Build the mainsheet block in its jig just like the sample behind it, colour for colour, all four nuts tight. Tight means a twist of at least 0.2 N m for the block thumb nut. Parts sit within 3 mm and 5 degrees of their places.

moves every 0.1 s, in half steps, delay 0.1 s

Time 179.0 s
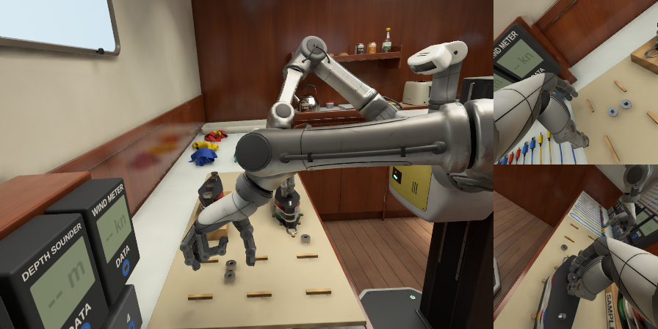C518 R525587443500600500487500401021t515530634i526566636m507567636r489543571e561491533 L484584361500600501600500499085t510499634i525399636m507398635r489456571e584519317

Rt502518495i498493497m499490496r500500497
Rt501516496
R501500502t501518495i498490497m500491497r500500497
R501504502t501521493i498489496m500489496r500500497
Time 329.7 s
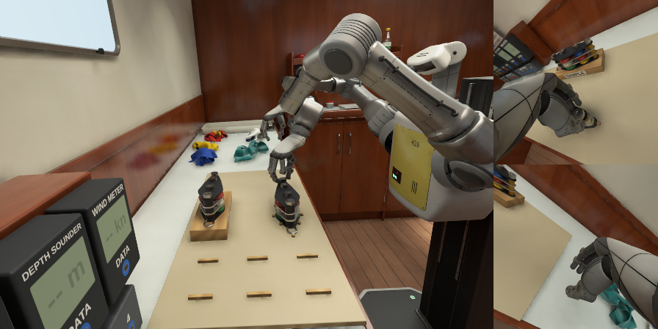C518 R526574560500600500400500501035t514525634i526576635m507576635r489544571e627528602 L525588471500600501576499565030t515472634i526427635m507427635r489456571e557493414

L503500497498390499500e483544558
L503500497498388499500m499499500
L505500497500390500500
L502500499501388498500e471552508
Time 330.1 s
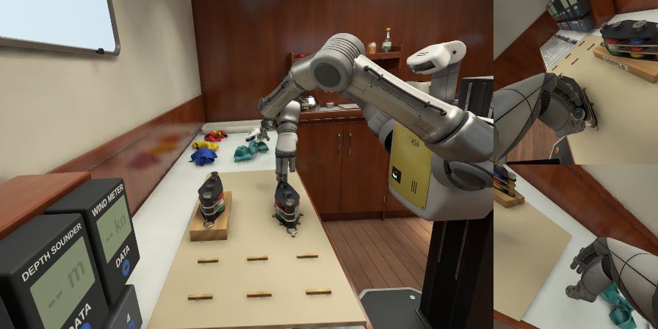C518 R526574560500600500400500501035t514525634i526576635m507576635r489544571e627528602 L525588471499600500505500600030t515472634i526427635m507427635r489456571e553501425

L502500499501388498500
L502500499501390498500
L501498496501390498500e470528460
L501498496502390499500
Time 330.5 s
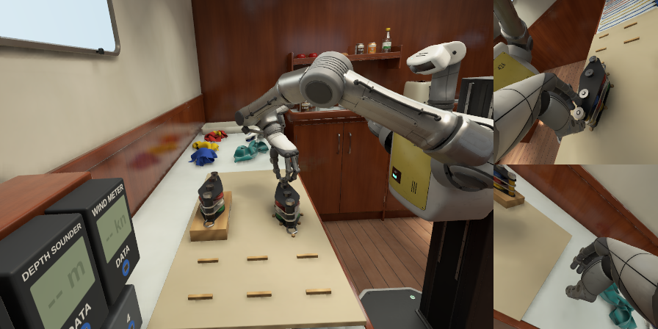C518 R526574560500600500400500501035t514525634i526576635m507576635r489544571e627528602 L525588471499600500431500572030t515472634i526427635m506426635r489456571e547510423

L503498497502388499500
L503498497502388499500e490488422
L501498498502390499500
L501496498502388499500
